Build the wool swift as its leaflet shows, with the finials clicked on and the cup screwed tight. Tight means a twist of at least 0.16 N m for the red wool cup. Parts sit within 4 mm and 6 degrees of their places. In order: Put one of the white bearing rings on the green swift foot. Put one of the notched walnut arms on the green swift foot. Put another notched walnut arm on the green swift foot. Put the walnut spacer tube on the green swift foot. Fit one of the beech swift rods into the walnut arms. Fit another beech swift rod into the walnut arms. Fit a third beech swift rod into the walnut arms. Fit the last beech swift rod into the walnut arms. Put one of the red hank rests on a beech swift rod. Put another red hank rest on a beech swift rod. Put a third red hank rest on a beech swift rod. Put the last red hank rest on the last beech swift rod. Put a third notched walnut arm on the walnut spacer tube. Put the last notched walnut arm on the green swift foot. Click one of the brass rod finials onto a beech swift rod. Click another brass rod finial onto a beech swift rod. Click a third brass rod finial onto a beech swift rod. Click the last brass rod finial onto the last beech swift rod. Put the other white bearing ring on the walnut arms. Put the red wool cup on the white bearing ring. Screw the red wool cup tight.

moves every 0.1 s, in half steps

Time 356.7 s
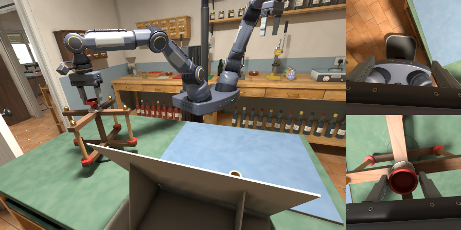C525 R414554405500600500402500519060e483495443 L615501458500600500420500440110e625466532

R500498504500398500500
R500498504500398500500
R500498504498396500500
R502498504498396500500
R502498504500396500500
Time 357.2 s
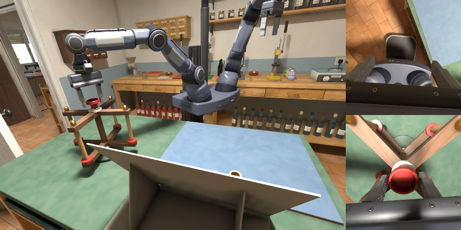C525 R414554405500600499437499423060e482494446 L615501458500600500420500440110e625466532

R502498502500396500500
R500498502500394500500
R500498504500396500500
R500498504500398500500
R502498502500394500500
